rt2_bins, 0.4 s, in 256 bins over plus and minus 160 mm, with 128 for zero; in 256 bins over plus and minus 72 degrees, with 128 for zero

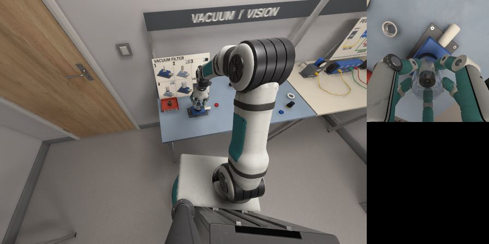R 558 124 101, 0 -1 -100, -100 1 0, 47, tips 0 -31 147, 29 -10 147, 19 25 147, -19 26 147, -32 -11 147. Camera 9 193 785, 50 4 -87, 8 -100 0

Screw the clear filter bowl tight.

0 128 128 128 129 127 83 209 128 143 120 108 135 116 115 111 116 141 110 117 149 134 116
